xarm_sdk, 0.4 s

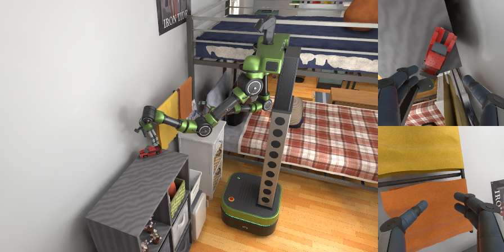R 474 47 1040, 92 25 31, -30 -8 95, 50, tips 0 -34 146, 12 33 147, -12 33 147. L 617 529 1043, -4 -11 -99, 90 -44 1, 87, tips 0 53 146, 12 -51 147, -12 -52 147. Camera -140 1653 1985, 33 -77 -54, -93 -38 -3
right.set_servo_cartesian([474.3, 46.7, 1040.1, 72.2, 0.1, 105.2])
right.set_gripper_position(337)
right.move_thumb(0.0, -34.2, 145.5)
right.move_index(11.5, 33.0, 146.8)
right.move_middle(-11.5, 33.0, 146.8)
left.set_servo_cartesian([617.4, 528.7, 1043.0, 179.3, 6.6, 63.9])
left.set_gripper_position(587)
left.move_thumb(0.0, 52.7, 146.0)
left.move_index(11.5, -51.3, 146.9)
left.move_middle(-11.5, -51.6, 147.0)

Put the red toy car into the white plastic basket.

right.set_gripper_position(338)
right.move_thumb(0.0, -34.4, 145.5)
right.move_index(11.5, 32.6, 147.0)
right.move_middle(-11.5, 32.6, 147.0)
left.set_servo_cartesian([618.6, 540.2, 1045.8, 187.3, 0.9, 49.3])
left.set_gripper_position(590)
left.move_thumb(0.0, 53.0, 145.9)
left.move_index(11.5, -51.7, 146.9)
left.move_middle(-11.5, -51.9, 147.0)
